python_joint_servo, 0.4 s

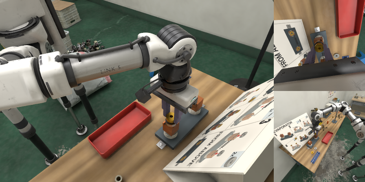R joints 43 112 -90 103 111 -85 159, 720 92 106, 0 1 -100, -99 16 0, 27. Torso joints 531. Camera 870 -199 527, -48 53 -70, 80 60 -10
arm.servo_j([0.749, 1.948, -1.564, 1.800, 1.944, -1.488, 2.767])
arm.gripper.move(0.027)
torso.move(0.531)

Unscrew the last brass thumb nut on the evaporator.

arm.servo_j([0.749, 1.868, -1.501, 1.796, 1.878, -1.560, 1.991])
arm.gripper.move(0.018)
torso.move(0.530)
